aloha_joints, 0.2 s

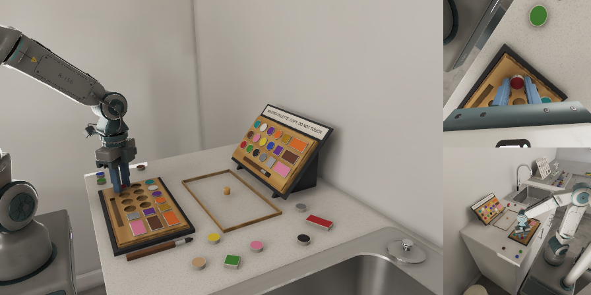R joints -48 -11 -35 139 -8 50 63, 327 43 30, -1 0 -100, 71 71 0, 27. Torso joints 430. Base. Camera 248 -816 447, 38 85 -36, 91 -42 -4
[-0.830, -0.187, -0.609, 2.427, -0.136, 0.878, 1.101, 0.25, 0.430, 0.000, 0.000, 0.000]

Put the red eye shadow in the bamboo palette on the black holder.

[-0.830, -0.186, -0.609, 2.427, -0.135, 0.878, 1.101, 0.38, 0.430, 0.000, 0.000, 0.000]
